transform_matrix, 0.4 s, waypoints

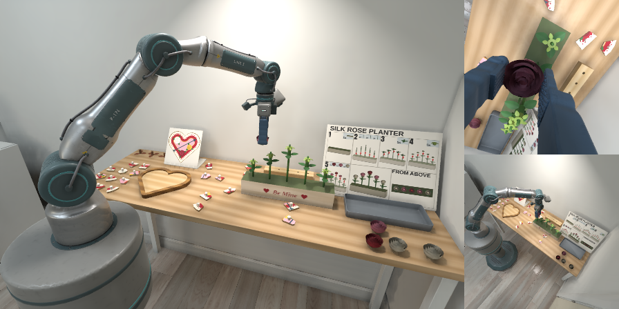R 511 -447 254, 0 1 -100, 99 12 0, 43. Base. Camera -399 -583 600, 87 25 -41, 27 -96 -2
matrix: -0.118 0.993 -0.002 0.511 0.993 0.118 0.008 -0.447 0.008 -0.001 -1.000 0.254; gripper: 0.043
base: 0.000 0.000 0.000

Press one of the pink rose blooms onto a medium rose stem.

matrix: 0.048 0.999 -0.001 0.532 0.999 -0.048 0.002 -0.507 0.002 -0.002 -1.000 0.226; gripper: 0.034
